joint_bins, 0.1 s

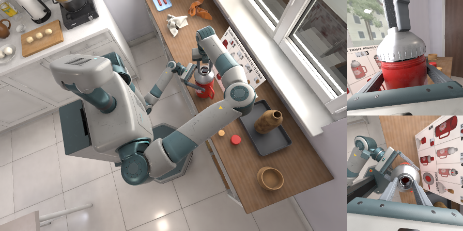R joints 96 -7 -96 85 -84 84 -158, 517 184 282, 0 0 -100, 94 -35 0, 52. L joints -3 -8 28 113 -98 81 -74, 533 164 167, 64 -77 0, -77 -64 0, 118. Torso joints 798. Base. Camera 268 -337 1174, -2 35 -94, 92 -35 -15

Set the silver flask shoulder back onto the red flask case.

128 128 128 128 128 128 128 83 128 128 128 128 128 128 128 215 128 128 128 128
